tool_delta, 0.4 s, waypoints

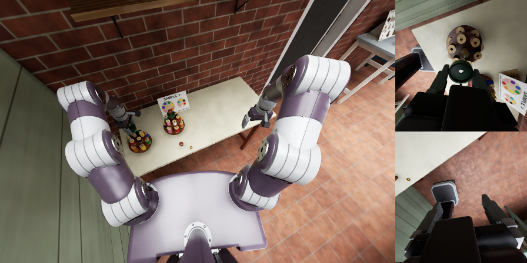R 296 617 406, 0 100 0, 100 0 10, 94. L -400 712 439, 0 100 0, 3 0 100, 55. Base. Camera 1748, 0 86 51, 100 0 0

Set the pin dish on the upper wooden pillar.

R500500500 L520509509500501500489 B500500500
